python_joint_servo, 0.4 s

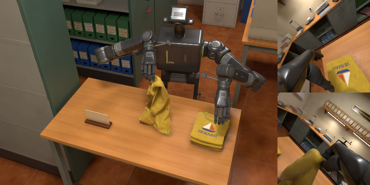R joints 113 37 -62 121 -122 95 -114, 498 -90 327, 42 7 -91, 89 15 42, 1, tips 15 38 125, 22 55 127, 4 54 128, -12 47 122, -28 49 110. L joints 85 47 -45 103 59 -99 40, 565 256 189, 0 0 -100, -100 0 0, 96, tips 15 12 123, 21 -106 124, 4 -106 125, -13 -107 122, -28 -104 102. Torso joints 185. Base. Camera 1717 157 1260, -75 -20 -64, -22 98 -5
right.servo_j([1.965, 0.651, -1.077, 2.108, -2.127, 1.662, -1.997])
right.gripper.move(0.001)
right.move_thumb(0.015, 0.038, 0.125)
right.move_index(0.022, 0.055, 0.127)
right.move_middle(0.004, 0.054, 0.128)
right.move_ring(-0.012, 0.047, 0.122)
right.move_little(-0.028, 0.049, 0.110)
left.servo_j([1.485, 0.815, -0.792, 1.796, 1.025, -1.726, 0.704])
left.gripper.move(0.096)
left.move_thumb(0.015, 0.012, 0.123)
left.move_index(0.021, -0.106, 0.124)
left.move_middle(0.004, -0.106, 0.125)
left.move_ring(-0.013, -0.107, 0.122)
left.move_little(-0.028, -0.104, 0.102)
torso.move(0.185)
base.move(0.000, 0.000, 0.000)

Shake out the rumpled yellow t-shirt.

right.servo_j([1.923, 0.654, -1.114, 2.061, -2.132, 1.613, -2.018])
right.gripper.move(0.000)
right.move_thumb(0.022, 0.084, 0.097)
right.move_index(0.019, 0.027, 0.112)
right.move_middle(0.005, 0.033, 0.117)
left.servo_j([1.403, 0.759, -0.738, 1.735, 0.968, -1.742, 0.649])
torso.move(0.228)
